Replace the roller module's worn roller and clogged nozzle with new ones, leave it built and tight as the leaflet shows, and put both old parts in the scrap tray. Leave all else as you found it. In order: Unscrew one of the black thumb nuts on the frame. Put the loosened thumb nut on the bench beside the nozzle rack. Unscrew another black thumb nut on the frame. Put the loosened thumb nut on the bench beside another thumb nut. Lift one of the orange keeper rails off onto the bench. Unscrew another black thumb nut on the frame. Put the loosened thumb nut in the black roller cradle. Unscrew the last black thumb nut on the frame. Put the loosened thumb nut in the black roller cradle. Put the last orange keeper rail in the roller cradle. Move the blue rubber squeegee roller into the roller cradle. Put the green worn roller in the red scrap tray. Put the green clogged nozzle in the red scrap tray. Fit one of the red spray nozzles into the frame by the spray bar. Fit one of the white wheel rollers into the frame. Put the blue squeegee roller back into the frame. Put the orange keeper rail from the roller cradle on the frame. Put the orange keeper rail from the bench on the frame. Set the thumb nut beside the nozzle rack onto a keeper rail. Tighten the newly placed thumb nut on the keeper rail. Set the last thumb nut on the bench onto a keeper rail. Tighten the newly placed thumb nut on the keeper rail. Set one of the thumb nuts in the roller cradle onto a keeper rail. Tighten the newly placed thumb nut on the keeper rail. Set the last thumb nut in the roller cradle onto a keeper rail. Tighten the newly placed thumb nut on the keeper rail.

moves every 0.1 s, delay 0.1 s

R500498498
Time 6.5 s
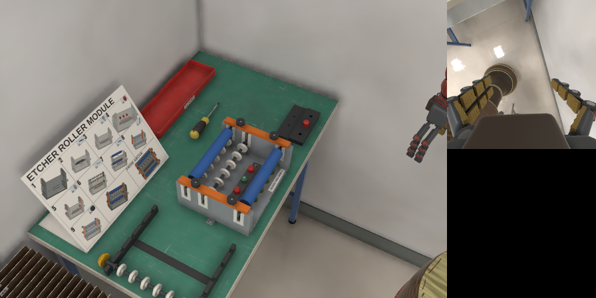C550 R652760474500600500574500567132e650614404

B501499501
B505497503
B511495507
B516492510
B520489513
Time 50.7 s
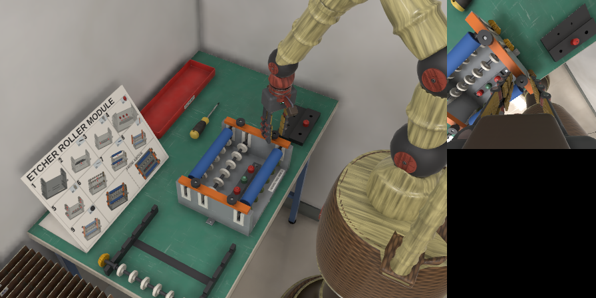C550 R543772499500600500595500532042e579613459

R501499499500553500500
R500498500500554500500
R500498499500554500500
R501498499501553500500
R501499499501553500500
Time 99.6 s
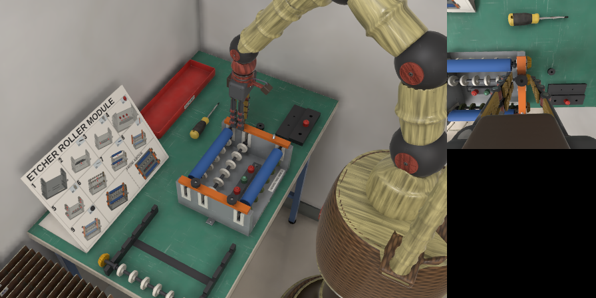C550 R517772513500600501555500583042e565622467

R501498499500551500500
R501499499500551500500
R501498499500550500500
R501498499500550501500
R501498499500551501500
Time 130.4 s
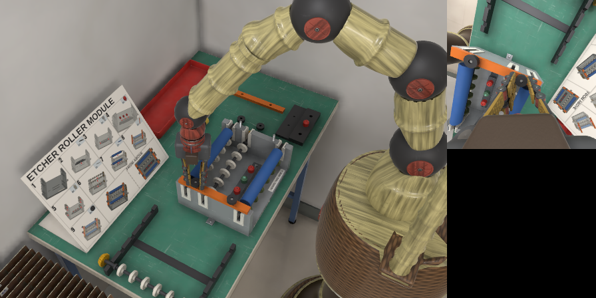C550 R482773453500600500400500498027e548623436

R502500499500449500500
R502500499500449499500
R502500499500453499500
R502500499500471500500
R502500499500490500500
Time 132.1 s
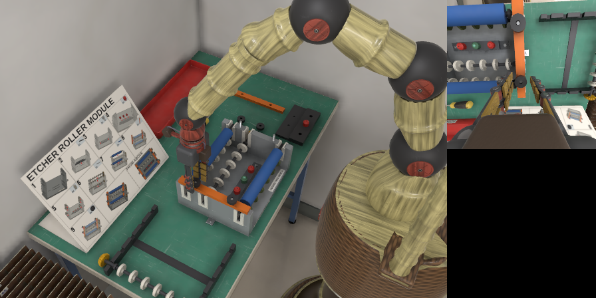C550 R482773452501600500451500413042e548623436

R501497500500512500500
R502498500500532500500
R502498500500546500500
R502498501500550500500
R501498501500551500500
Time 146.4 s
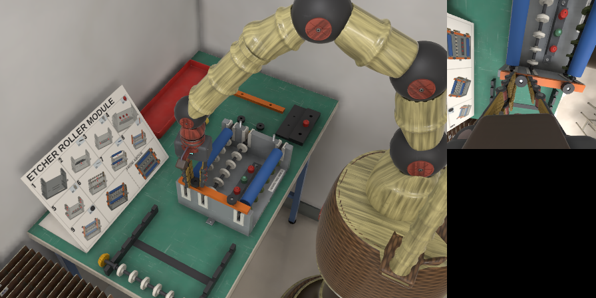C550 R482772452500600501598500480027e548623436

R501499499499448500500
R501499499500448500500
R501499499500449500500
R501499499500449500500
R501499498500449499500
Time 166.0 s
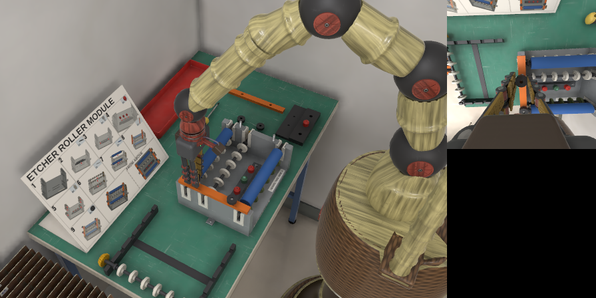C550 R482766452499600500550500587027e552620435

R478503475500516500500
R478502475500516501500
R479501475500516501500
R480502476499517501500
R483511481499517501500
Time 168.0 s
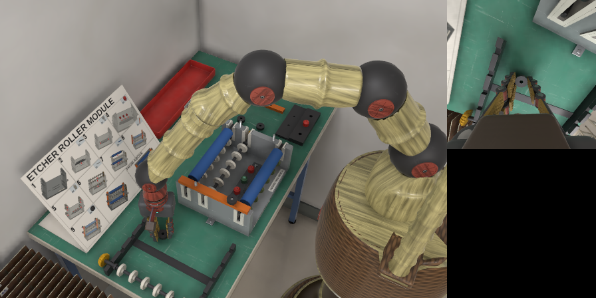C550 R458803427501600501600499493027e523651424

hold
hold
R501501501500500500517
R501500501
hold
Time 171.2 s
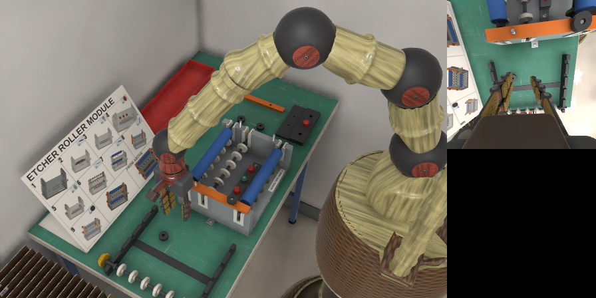C550 R471775429500600501582501442044e542627425

R527481506500517499500
R529492506500516499500
R530498506500515499500
R529497507500515500500
R530497507500515500500
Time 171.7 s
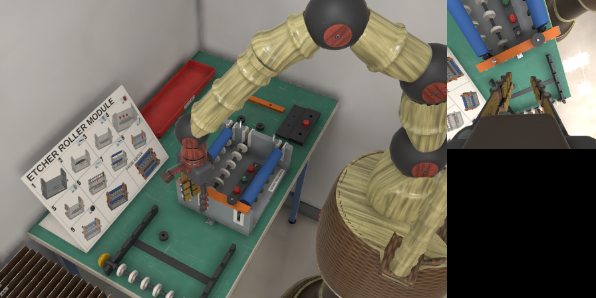C550 R484767432500600500562500422044e553618426

R530497507500515500500
R530497507500515499500
R530497507500516499500
R530497506500516499500
R528498506501515500500
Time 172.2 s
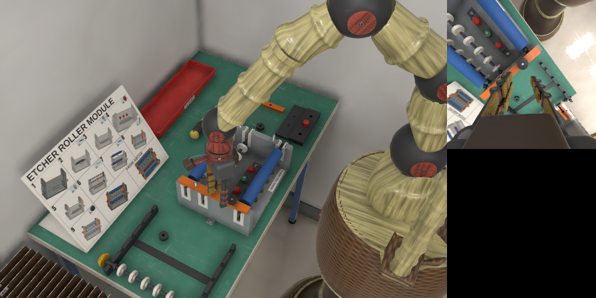C550 R501766436500600500534500406044e563613428

R517504504501512500500
R507511501500510500500
R501515501500509499500
R500514501500508499500
R501508501500505500500
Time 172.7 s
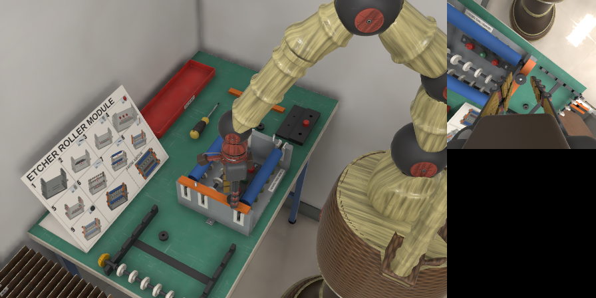C550 R508771437501600500512500401044e564613429

hold
hold
hold
R502499500
R502499500500500500474
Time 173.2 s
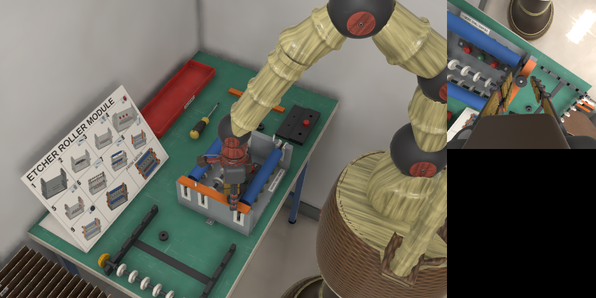C550 R508773438501600500507500400044e563615429

hold
hold
hold
R501498500
hold
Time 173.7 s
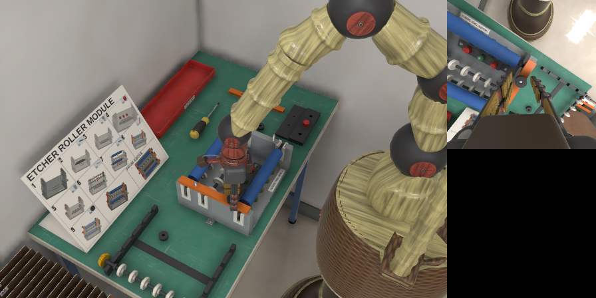C550 R508773437501600500507500400043e563615429

hold
hold
hold
hold
R502498499500497500500
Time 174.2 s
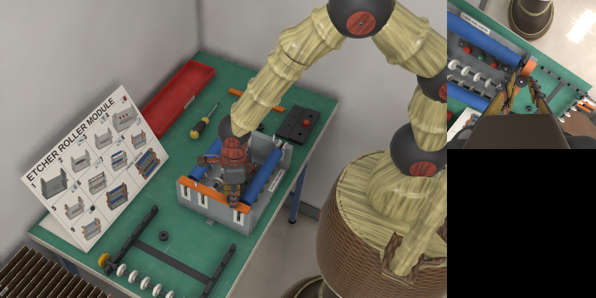C550 R508773438501600500507500400028e563615429

R502498499500479500500
R502498499499459500500
R502498499499450500500
R501498499500448500500
R502498499499448500500
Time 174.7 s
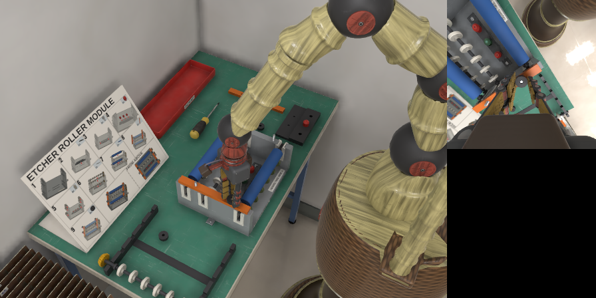C550 R508773438501600501554500416028e563615429

R502498499499448500500
R502498498499449500500
R502499498500449500500
R502499498500448499500
R503498498499448499500
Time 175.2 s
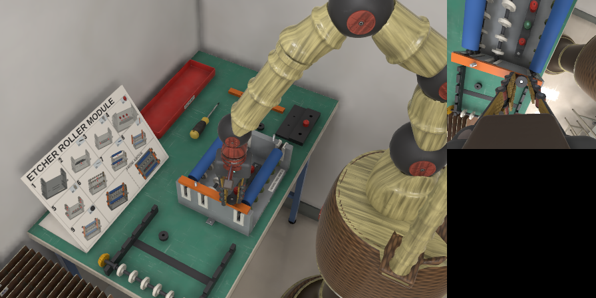C550 R508773438500600501600500496028e563614429

R503498498499449499500
R503498498499449499500
R503498498500448499500
R503498498500448499500
R503499498500449499500
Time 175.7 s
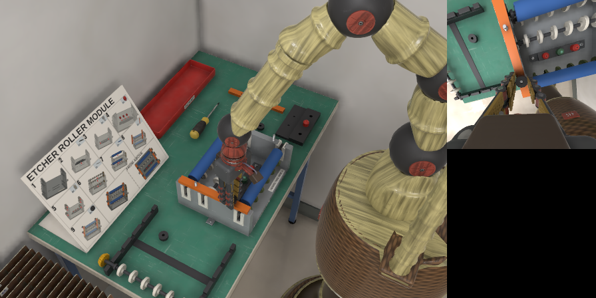C550 R508773438499600501561500580028e563614429

R504499499500449499500
R504499499500448499500
R504499499500448499500
R504499499500449499500
R504499499500449499500
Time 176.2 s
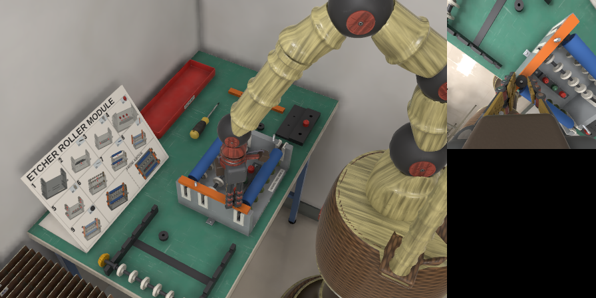C550 R508773438499600500479500598028e563614429

R504499500500448499500
R504499500500448499500
R503499500500449500500
R503499500500449500500
R503499500500448500500
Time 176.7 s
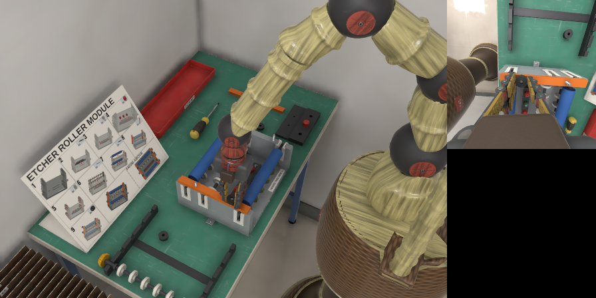C550 R508773438499600499405499530028e563614429

R503499500500449500500
R502499500500449500500
R502499500500449500500
R502499500500449500500
R502499500500453500500
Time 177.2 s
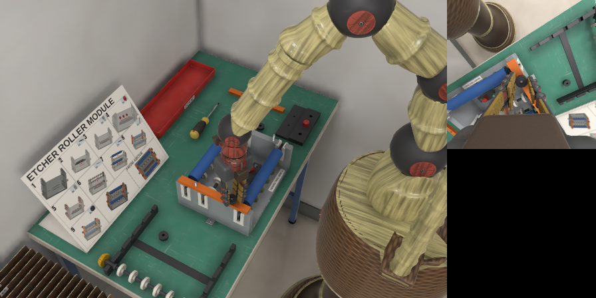C550 R508773438500600499421500438028e563614429

R502499500500471500500
R502499500500489500500
hold
hold
R502499500501501500514
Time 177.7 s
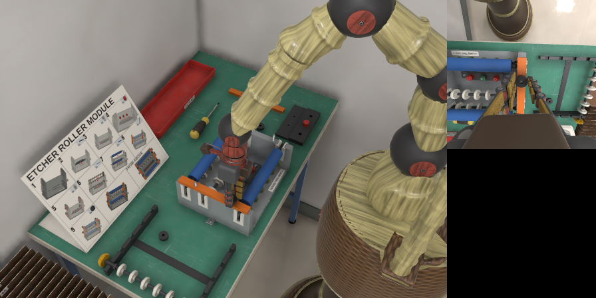C550 R508773438500600499457499410028e563614429

hold
hold
hold
hold
hold
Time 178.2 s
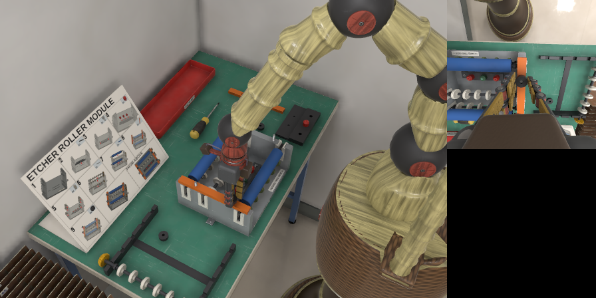C550 R508773438500600500457500410030e563614429

hold
hold
hold
hold
R501497500500503500500
R501497500500521500500
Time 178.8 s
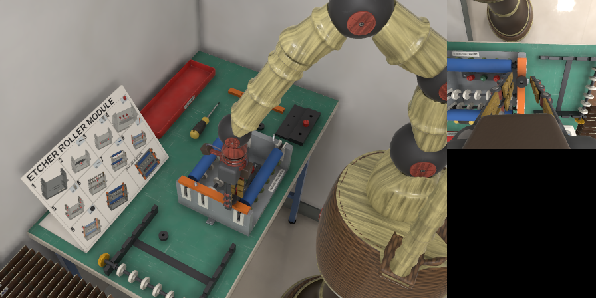C550 R508773438501600500456500410042e563614429

R501498500500541500500
R502499500500549500500
R501498501500550501500
R501498501500551501500
R502498500500551500500
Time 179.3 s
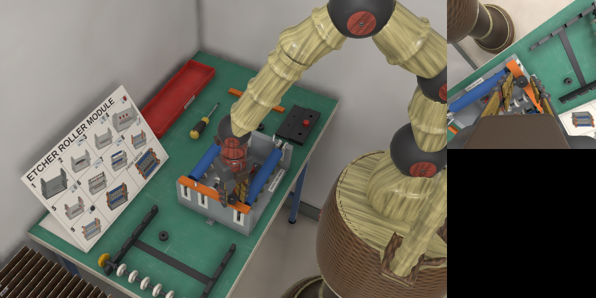C550 R508773438500600500409500458042e563614429

R502499500500551500500
R501499500500551500500
R501498501500551500500
R501498501500550500500
R501498501500550501500
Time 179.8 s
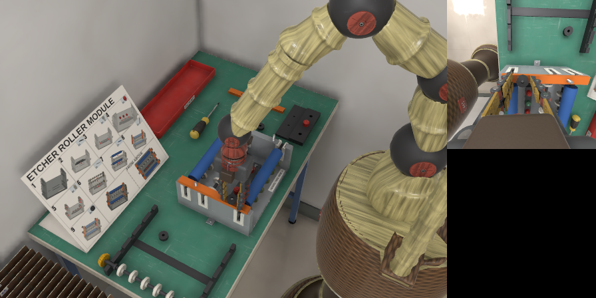C550 R509773438500600500414500551042e563614429

R502499500500551501500
R502499500500551500500
R501499500500551500500
R501498501500551500500
R502498501500550500500
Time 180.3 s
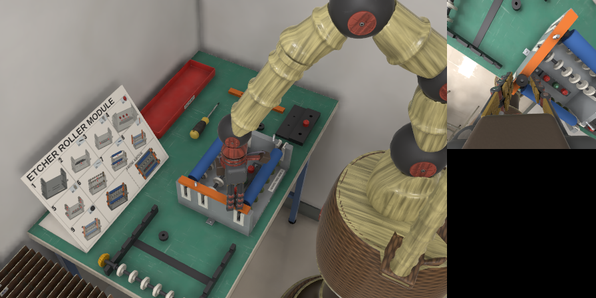C550 R509773438499600501493499600042e563614429

R502498500500550500500
R501498500500551500500
R501498500500551501500
R501499501500551501500
R502499501500550500500
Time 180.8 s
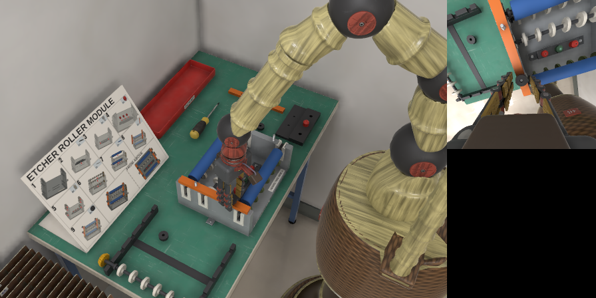C550 R509773437500600501578499563042e563614429

R502498500500550500500
R501498500500551501500
R501499500500551501500
R502499500500551500500
R502498500500550500500
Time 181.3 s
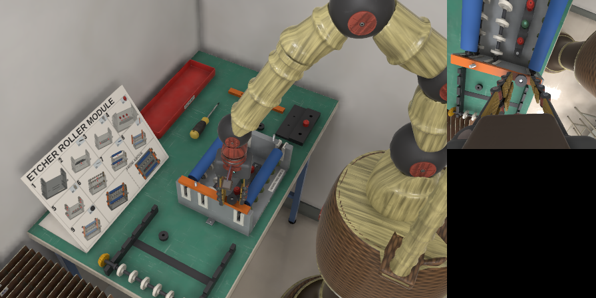C550 R509773437500600501596500473042e563614429

R501498500500550500500
R501498501500551501500
R501499501500551501500
R502499500500547500500
R502498500500529500500
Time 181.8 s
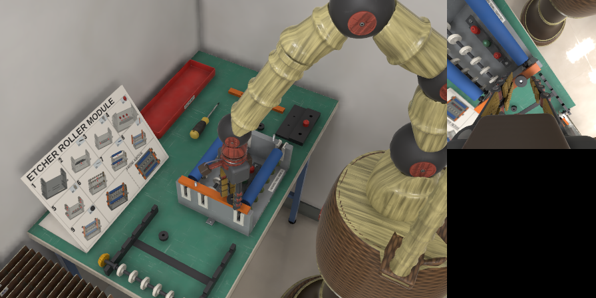C550 R508773438501600500533500406042e563614429

R501498500500510500500
hold
R501499500500500500476
hold
hold
R502498501
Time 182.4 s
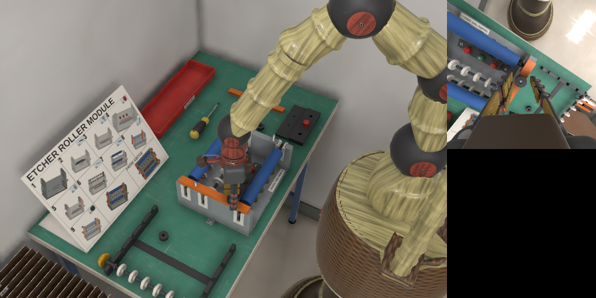C550 R508773437501600500507500400042e563615429

hold
hold
hold
hold
hold
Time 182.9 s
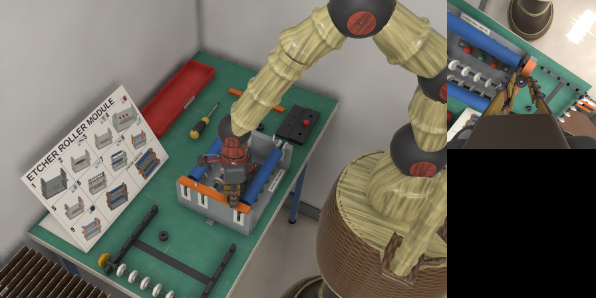C550 R508773438501600500507500400027e563614429

hold
hold
hold
R501498499500479501500
R501498499500457501500
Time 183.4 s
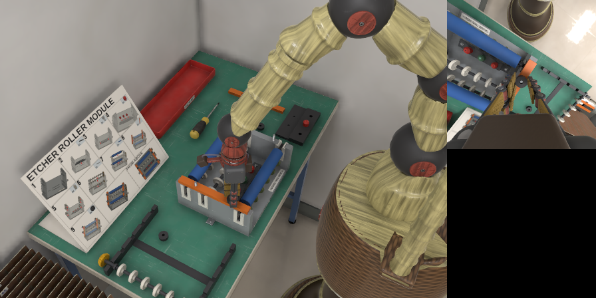C550 R508773438501600500511500401026e563614429

R501498499500449500500
R501498499500449500500
R501499498499448500500
R501499498499448500500
R502498498499448500500
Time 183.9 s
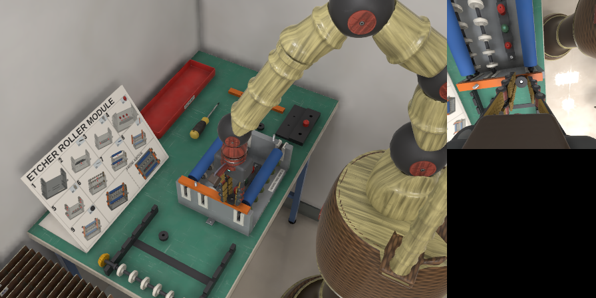C550 R509773438500600501587500450026e563614429

R502498498499449500500
R502498498499449500500
R502499498499448499500
R503498497500448499500
R503498498500449499500
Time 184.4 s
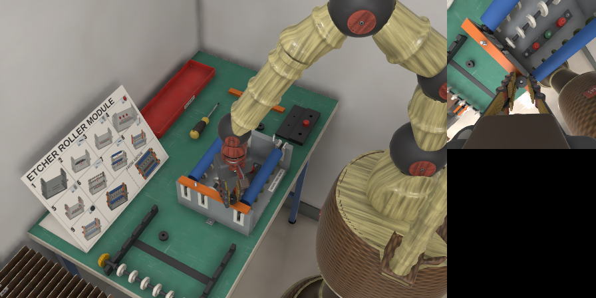C550 R508773438499600501590500543026e563614429

R503499498499449499500
R503499498499448499500
R504499498500448499500
R504498498500449499500
R504499498500449499500
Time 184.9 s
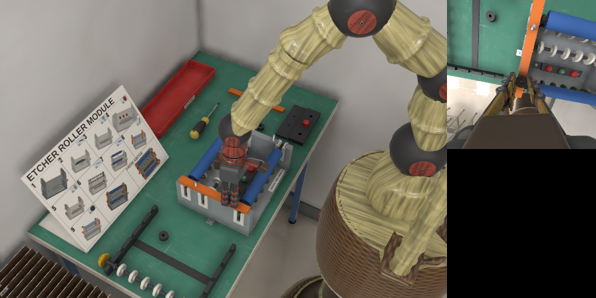C550 R508773438498600500517500599026e563614429

R504499499500448499500
R504499499500448499500
R504499499501449499500
R504499500501449499500
R504499500501448499500
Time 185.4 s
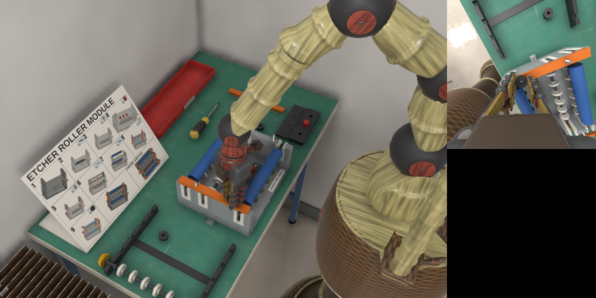C550 R508773438499600499429500571026e563614429

R504499500500448500500
R504499501500448500500
R503499501500449500500
R503499501500449500500
R503499501501448500500
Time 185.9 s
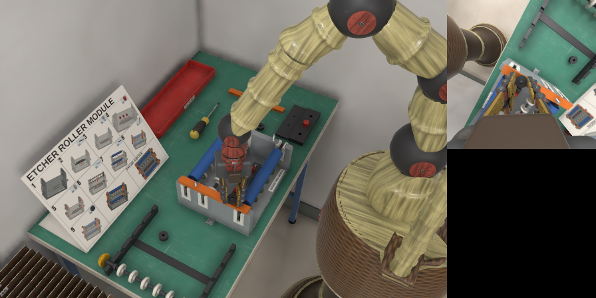C550 R508772438500600499402500482026e563614429

R502499501501448500500
R502499501500449500500
R502499501500453500500
R502499501500471500500
R501499500500490500500
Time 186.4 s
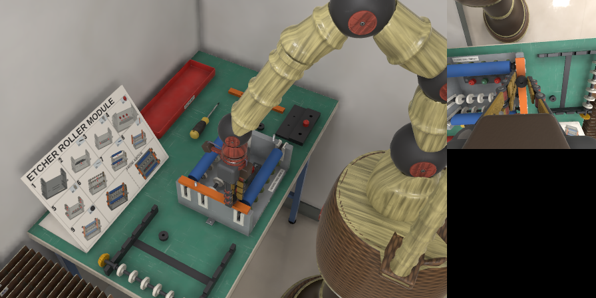C550 R508772438500600500453500412026e563614429

hold
hold
R501499500500500500515
hold
hold
hold
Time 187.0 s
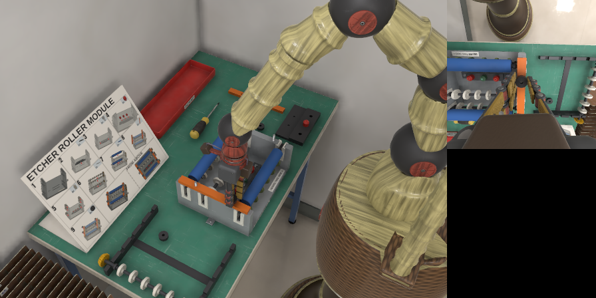C550 R508772438500600499457500410027e563614429

R502499501
hold
R502498501
R501497500
R501497500500511500500
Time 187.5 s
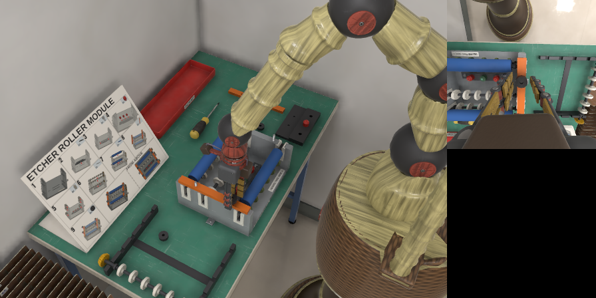C550 R508773438501600499456500410042e563614429

R501498500500532500500
R501498500500546500500
R501498501500550500500
R502498501500551500500
R502499500500551500500
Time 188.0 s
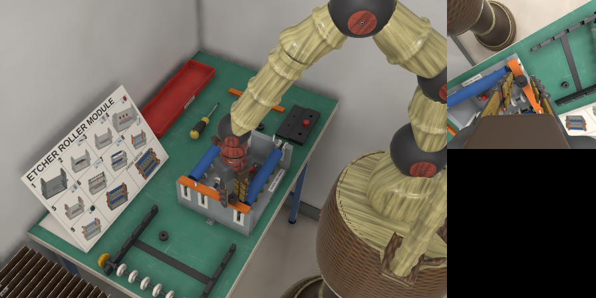C550 R508772438500600499413500450041e563614429

R502499500500551500500
R501499500500550500500
R501498501500550500500
R501498501500551500500
R502498500500551500500
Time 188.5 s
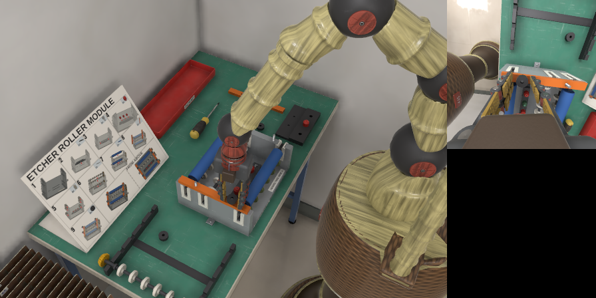C550 R509772438500600499409500542041e563614429

R502499500500551500500
R502499500500551500500
R501498501500550500500
R501498501500550500500
R502498500500551500500
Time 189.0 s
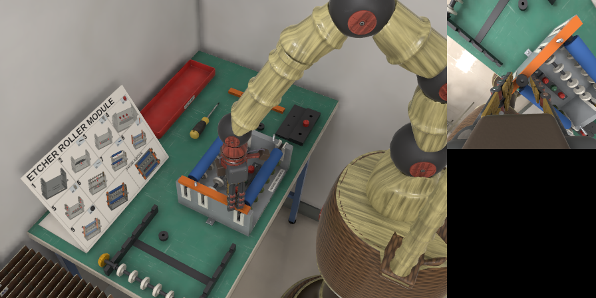C550 R509772438499600500483500599041e563614429

R502499500500551500500
R501499500500551500500
R501499501500551500500
R502498501500550500500
R502498500500550500500
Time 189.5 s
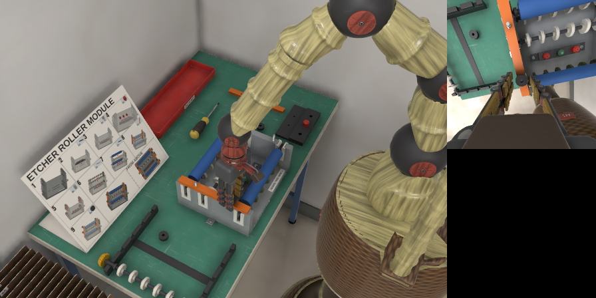C550 R509772438500600501571500570041e563614429

R502498500500551500500
R501499500500551501500
R501499500500551501500
R502498500500550500500
R502498501500550500500
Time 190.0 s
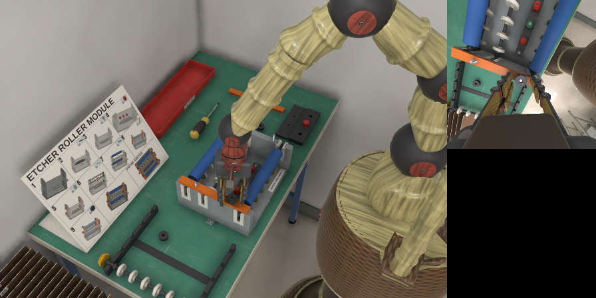C550 R509772437500600501600500492041e563614429

R501498501500551500500
R501498500500551500500
R501498500500551500500
R502499500500550501500
R502499500500539501500
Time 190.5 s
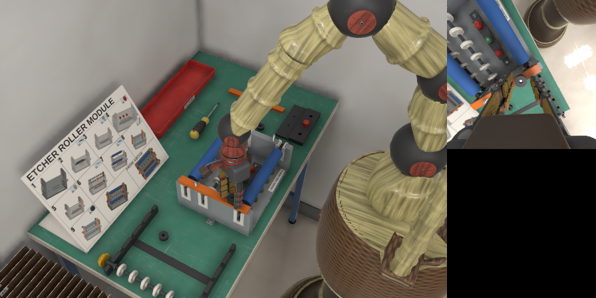C550 R508772437501600500550500414041e563614429

R502499500500519500500
hold
hold
R501498501500500500476
hold
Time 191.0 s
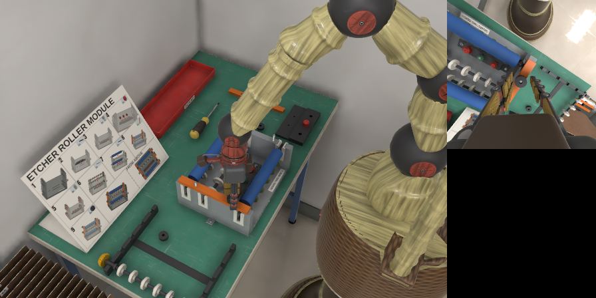C550 R508772437501600500507500400041e563614429

hold
hold
hold
hold
hold
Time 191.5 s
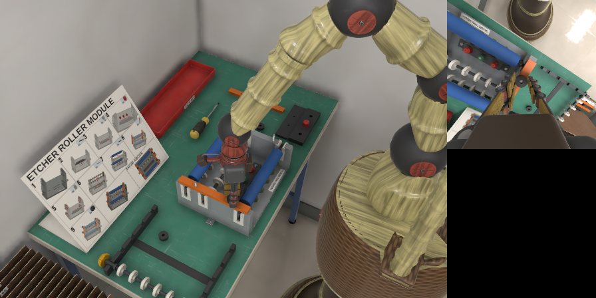C550 R508772438501600500507500400028e563614429

hold
hold
hold
hold
hold
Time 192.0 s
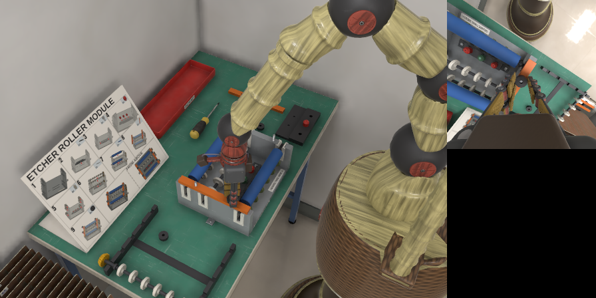C550 R508772438501600500507500400027e563614429

R501498500500478500500
R501498500500457500500
R501498499500450500500
R501498499500449501500
R501499499499448500500
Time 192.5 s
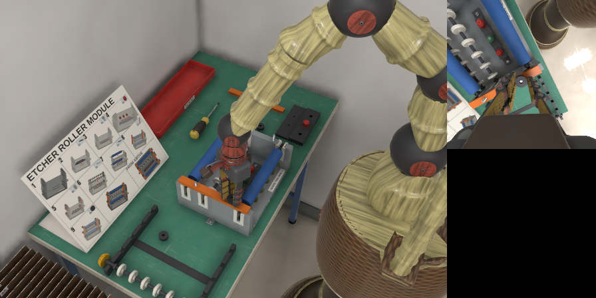C550 R508772438501600501562500421027e563614429

R501499499499449500500
R502499499499449500500
R502499499500449500500
R502499499499449500500
R502499499499449500500
